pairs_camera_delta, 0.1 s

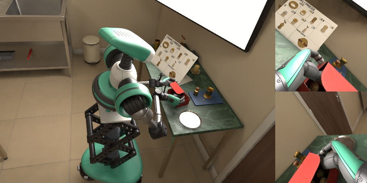R 342 48 1544, 72 -11 69, 60 60 -53, 0, tips 14 38 124, 24 51 126, 7 51 125, -10 43 56, -22 42 51. L 315 -48 1644, 88 47 10, -26 64 -72, 26, tips 15 -27 124, 23 -69 125, 7 -67 125, -10 -40 62, -22 -39 56. Base. Camera 1920, 10 -72 -68

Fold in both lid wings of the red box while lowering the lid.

R: position x=+0 y=+1 z=+1 rotation rx=-0.1 ry=-0.1 rz=-0.1 thumb thumb_x=-1 thumb_y=+8 thumb_z=-3 index index_x=-2 index_y=-6 index_z=-3 middle middle_x=+0 middle_y=-2 middle_z=-1 ring ring_x=+0 ring_y=+0 ring_z=+0 little little_x=+0 little_y=+0 little_z=+0 | L: position x=-1 y=+0 z=-1 rotation rx=+0.0 ry=+0.0 rz=+0.0 grip=-2 thumb thumb_x=+0 thumb_y=+0 thumb_z=+0 index index_x=+0 index_y=+3 index_z=+1 middle middle_x=-1 middle_y=+1 middle_z=+0 ring ring_x=+0 ring_y=-1 ring_z=+2 little little_x=+1 little_y=+0 little_z=+3 | base forward=+0 left=+0 turn_left=+0.0
